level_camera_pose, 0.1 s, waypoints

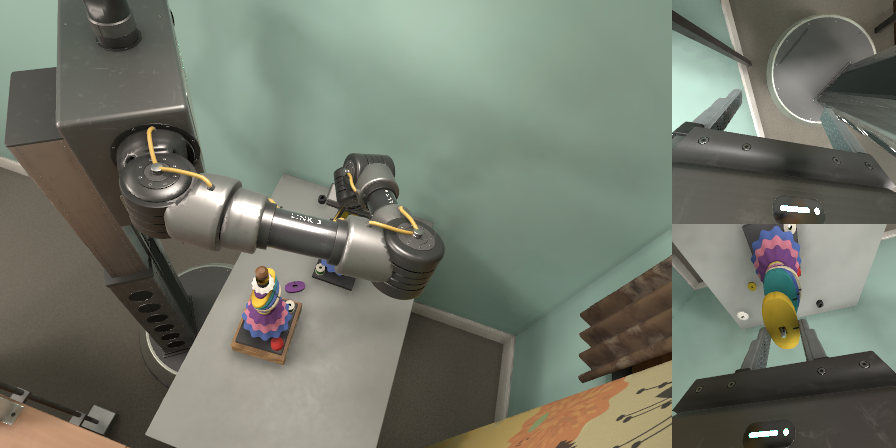R 126 924 623, 11 94 32, -95 0 32, 40. L -360 1298 774, 35 93 -12, -68 16 -72, 110. Base. Camera 1967, 8 84 53, 100 -9 0
R532731406511594532405500532040 L410824444535593488432516428110 B500500500

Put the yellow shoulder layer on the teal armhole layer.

R532735406510594533405499532036
